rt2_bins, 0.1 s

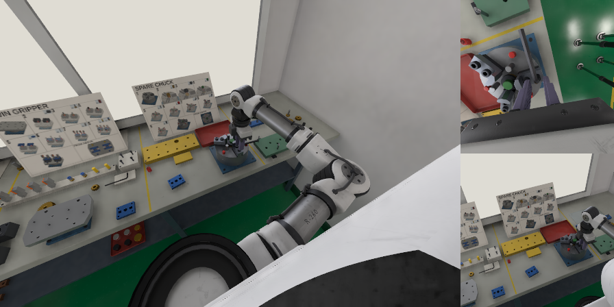R 649 -277 995, 0 0 -100, -100 8 0, 24. Base. Head -26 49. Camera 240 -34 1475, 60 -29 -75, -44 -90 0

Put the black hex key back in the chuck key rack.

0 128 128 128 128 128 128 199 128 128 128 128 128
